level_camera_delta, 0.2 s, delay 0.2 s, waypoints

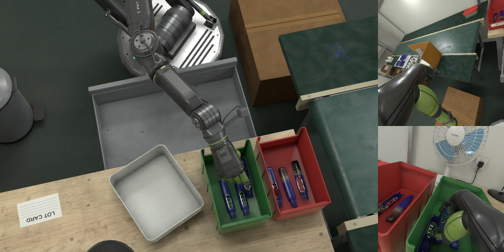R 160 1424 424, 45 88 -17, 18 -28 -94, 22, tips 15 22 124, 15 73 125, 7 44 74, -10 40 66, -21 39 59. L 202 1130 1111, 0 100 0, -85 0 53, 96, tips 15 12 123, 21 -106 124, 4 -106 125, -13 -107 122, -28 -104 102. Camera 1649, 0 93 38, 100 0 0

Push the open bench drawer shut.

R490480520500500500492t500505500i500494499m500500500r500500499l500500500 L500499500500500500500
